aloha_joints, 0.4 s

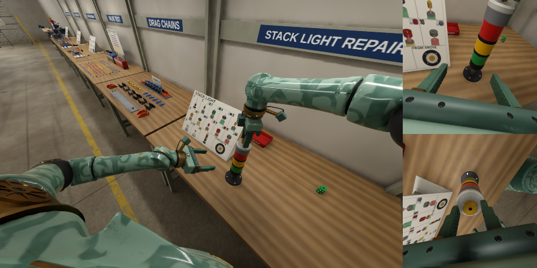R joints 106 -4 -118 60 143 -88 155, 510 23 292, 0 -1 -100, -95 -30 1, 41. L joints 21 56 -52 116 45 -21 15, 440 149 183, 62 -66 -43, -73 -69 0, 84. Torso joints 507. Base. Camera 99 33 670, 67 29 -68, 40 -92 0
[0.370, 0.977, -0.906, 2.019, 0.791, -0.362, 0.263, 0.76, 1.841, -0.069, -2.057, 1.047, 2.499, -1.536, 2.698, 0.37, 0.507, 0.000, 0.000, 0.000]

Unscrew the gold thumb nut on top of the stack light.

[0.372, 0.977, -0.907, 2.018, 0.793, -0.361, 0.263, 0.76, 1.845, -0.073, -2.065, 1.046, 2.505, -1.530, 2.740, 0.01, 0.507, 0.000, 0.000, 0.000]
